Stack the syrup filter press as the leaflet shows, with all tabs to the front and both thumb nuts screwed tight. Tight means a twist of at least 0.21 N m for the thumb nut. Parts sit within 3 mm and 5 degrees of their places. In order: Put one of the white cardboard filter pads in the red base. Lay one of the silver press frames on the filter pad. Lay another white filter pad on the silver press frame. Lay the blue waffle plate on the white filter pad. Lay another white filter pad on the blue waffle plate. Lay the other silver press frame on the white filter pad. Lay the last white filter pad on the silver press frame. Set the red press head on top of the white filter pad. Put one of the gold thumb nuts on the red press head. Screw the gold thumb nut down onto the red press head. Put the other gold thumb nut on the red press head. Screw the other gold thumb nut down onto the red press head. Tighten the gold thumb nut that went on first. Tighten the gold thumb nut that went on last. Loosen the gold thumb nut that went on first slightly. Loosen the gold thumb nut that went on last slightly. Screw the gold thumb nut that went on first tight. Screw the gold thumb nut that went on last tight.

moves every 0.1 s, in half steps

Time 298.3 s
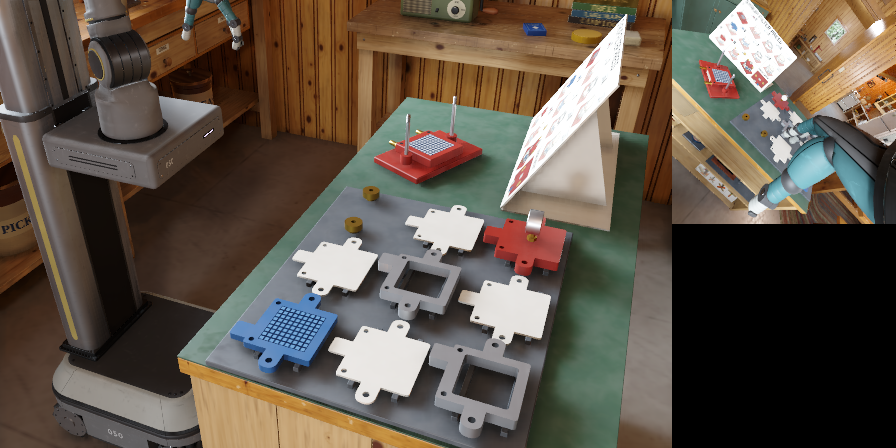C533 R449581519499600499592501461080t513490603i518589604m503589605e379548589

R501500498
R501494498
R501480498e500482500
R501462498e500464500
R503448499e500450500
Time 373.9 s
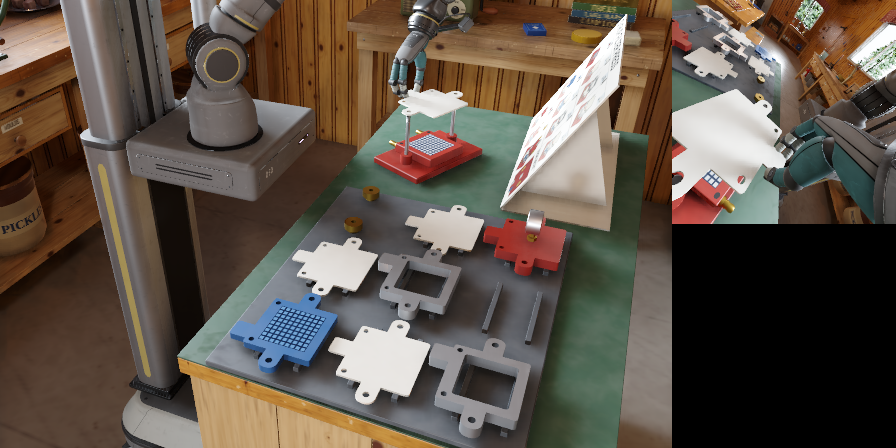C533 R537626571505600493424499435023t514521605i518556605m504556605e487553563

hold
hold
R501502498
R500504500498500499500
R500506500
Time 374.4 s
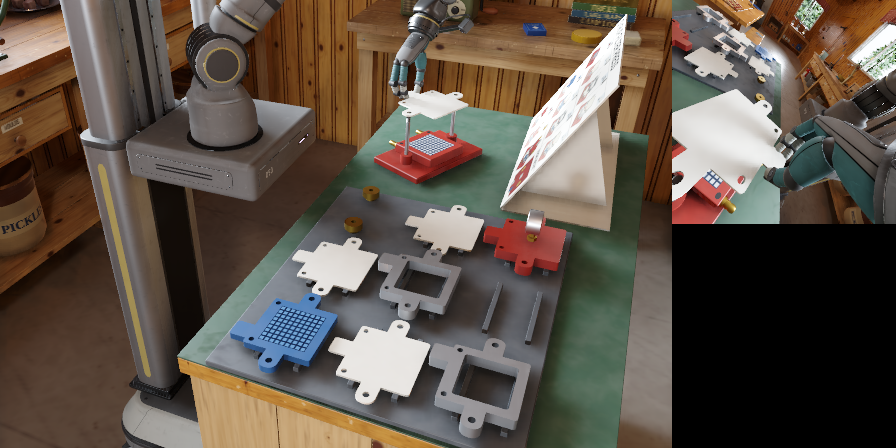C533 R537627571505600492424499435023t514521605i518556605m504556605e488553563

R498506499
R497508497
R497508497t499515496
R499506497
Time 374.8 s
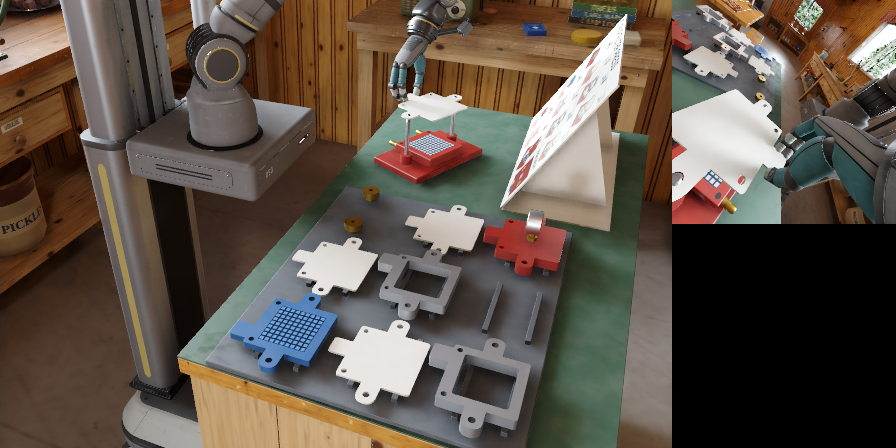C533 R537628571506599492424499435023t513521605i518556605m504556605e488554563

R499504497
hold
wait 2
R499504497
R499508497502498501500
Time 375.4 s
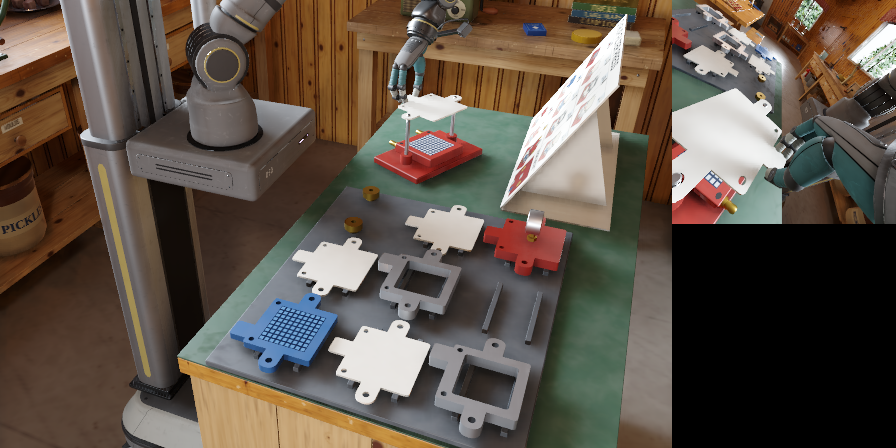C533 R537629571506599492424499436023t512521604i518556605m504556605e488554563

R499512497
R499516497
R500522500
R500528500
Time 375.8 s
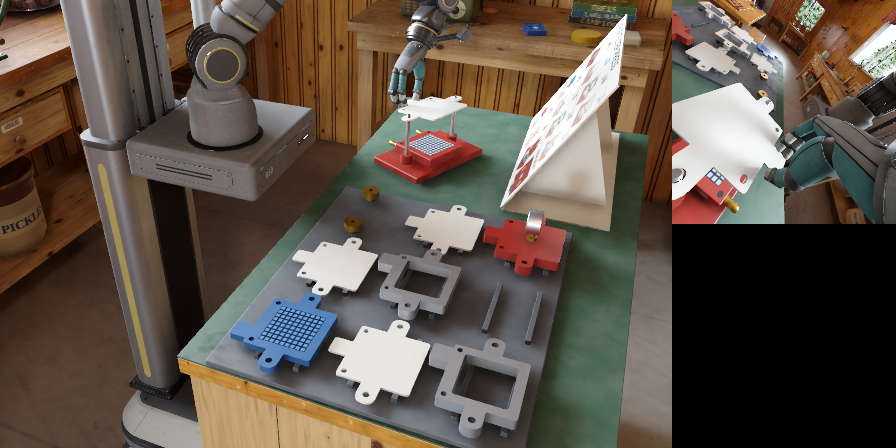C533 R537631570505600492424499435023t513521604i518556605m504556606e489555563

R500532500
R500534500t501515496
R500534500
R499532497e507512514
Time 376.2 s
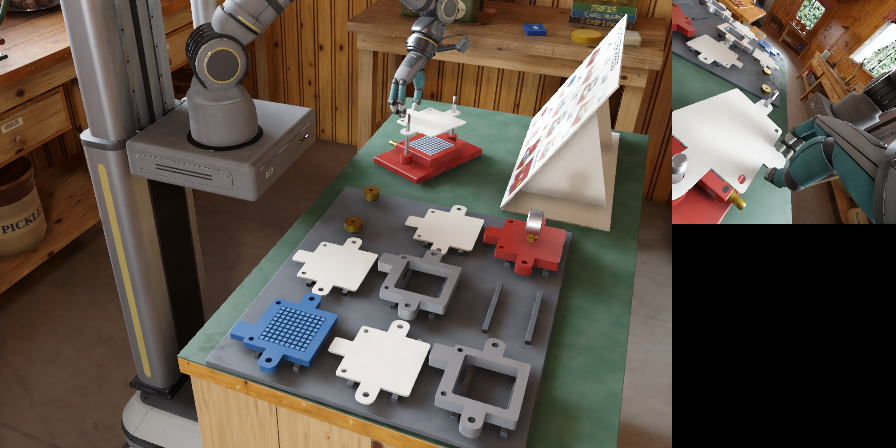C533 R537638571505600492424499435023t513521605i518556606m504557606e491557564

R500530496
R500530496
R499530497
R501530498
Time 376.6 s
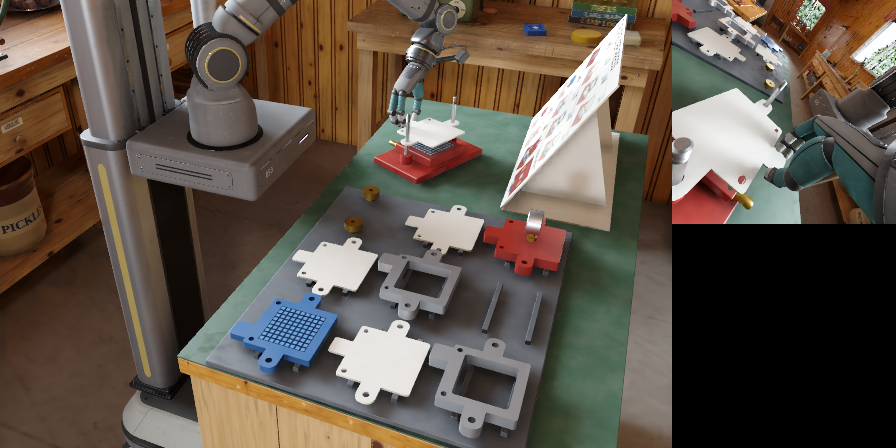C533 R537643571505600492424499435023t513521605i518556606m504557606e492559566

R501526498
R501524498
R499518497e501508512
R498512499
